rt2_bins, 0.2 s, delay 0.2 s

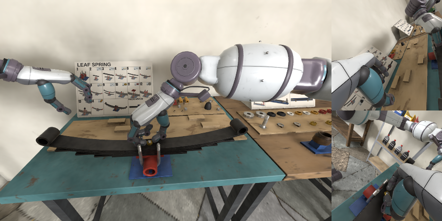R 574 27 95, -3 7 -100, -32 95 7, 6, tips 24 39 133, 26 77 135, 8 54 93. L 719 298 169, 17 -20 -97, -63 73 -26, 57, tips 21 -19 153, 30 -97 155, 6 -96 155. Base. Head -4 31. Camera 269 -6 398, 85 -6 -52, -7 -100 0

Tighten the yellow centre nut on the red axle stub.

0 128 128 128 128 128 128 254 128 131 127 128 128 127 128 128 126 128 128 128 128 128 128 134 128 128 128 128 128 128 128 128 128 128 128 128 128 128
